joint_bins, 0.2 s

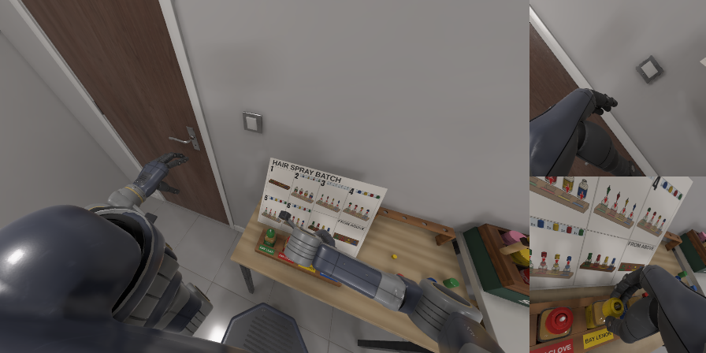R joints 16 44 -95 103 12 -112 116, 379 -35 111, -1 3 -100, 81 -59 -3, 23, tips 16 29 124, 23 67 125, 6 66 124, -10 43 56, -22 42 51. L joints 95 6 -18 114 78 -81 -58, 365 453 293, 71 1 -71, -71 -1 -71, 96, tips 15 12 123, 21 -106 124, 4 -106 125, -13 -107 122, -28 -104 102. Torso joints 733. Base. Camera 105 31 733, 62 26 -74, 39 -92 0

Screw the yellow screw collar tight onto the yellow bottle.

125 147 115 128 151 133 148 19 128 128 128 128 128 128 128 128 128 128 128 128 128 128 128 128 128 128 128 128 128 128 255 128 128 128 128 128 128 128 128 128 128 128 128 128 128 128 128 128 128 128
